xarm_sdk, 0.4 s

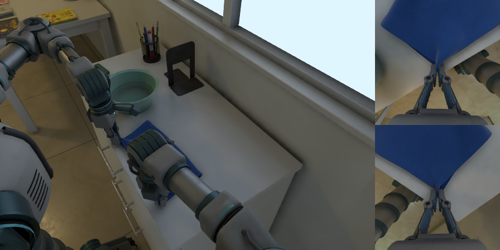R 334 -112 871, 5 4 -100, 62 -78 0, 3. L 337 155 869, 6 -5 -100, -67 -74 0, 3. Camera 189 -444 1499, 41 57 -71, 80 -60 -2
right.set_servo_cartesian([334.1, -112.1, 871.2, -180.0, -3.8, 38.4])
right.set_gripper_position(28)
left.set_servo_cartesian([337.2, 154.7, 869.0, -179.9, -4.4, -42.3])
left.set_gripper_position(27)

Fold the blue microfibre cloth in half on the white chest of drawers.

right.set_servo_cartesian([344.9, -111.9, 881.9, -180.0, -3.8, 38.5])
right.set_gripper_position(4)
left.set_servo_cartesian([347.7, 155.8, 879.7, -179.8, -4.4, -42.3])
left.set_gripper_position(0)
